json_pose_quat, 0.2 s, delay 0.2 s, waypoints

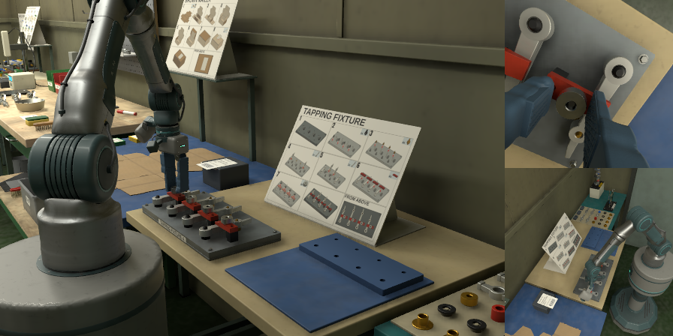R 432 346 68, 0 -1 -100, -10 99 -1, 35. Base. Camera -344 -984 560, 60 75 -28, 78 -63 -3
{"arm": {"position": [0.432, 0.346, 0.068], "rotation": [0.001, -0.052, 0.999, -0.005], "gripper": 0.035}, "base": [0.000, 0.000, 0.000]}

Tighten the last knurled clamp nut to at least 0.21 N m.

{"arm": {"position": [0.424, 0.341, 0.069], "rotation": [-0.004, -0.313, 0.950, -0.002], "gripper": 0.036}}
